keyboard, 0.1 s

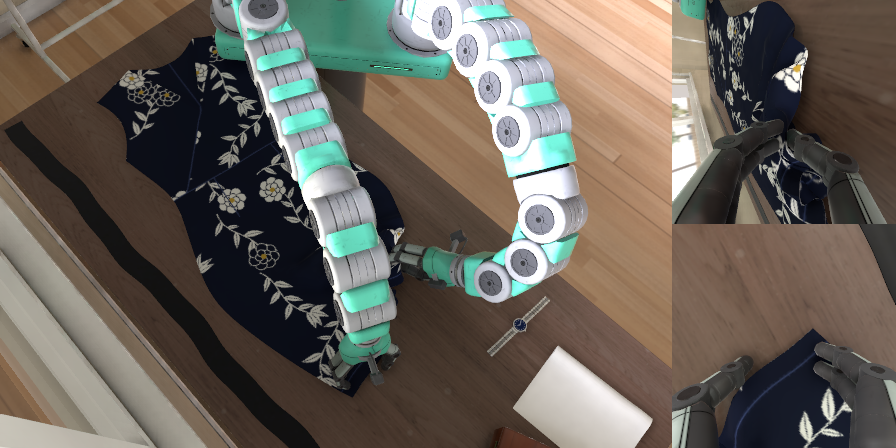R 73 1098 199, 6 96 -26, -95 -3 -31, 66, tips 0 -42 145, 12 41 147, -12 41 147. L 141 1061 411, -68 64 36, 57 77 -30, 1, tips 0 9 146, 12 -8 148, -12 -11 147. Camera 1878, 1 91 42, 100 -2 0

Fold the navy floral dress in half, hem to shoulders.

R> z2 L> d3 r9 w1 q3 l2 x1
